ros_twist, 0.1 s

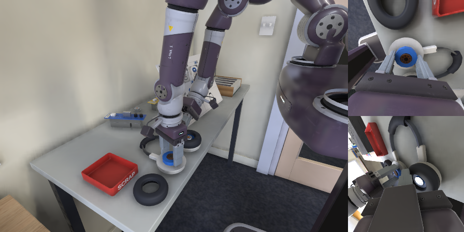R 432 -5 64, 18 70 -69, -17 -67 -72, 0. L 416 104 42, 0 0 -100, 88 -48 0, 55. Base. Camera 224 519 412, 36 -82 -45, -92 -39 -1

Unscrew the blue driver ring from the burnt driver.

right_twist: {linear: {x: 0.000, y: 0.000, z: 0.000}, angular: {x: 0.00, y: 0.00, z: 0.00}}
right_gripper: {position: 0.000}
left_twist: {linear: {x: 0.003, y: -0.001, z: 0.005}, angular: {x: -0.01, y: 0.00, z: 0.15}}
left_gripper: {position: 0.045}
cmd_vel: {linear: {x: 0.000, y: 0.000}, angular: {z: 0.00}}
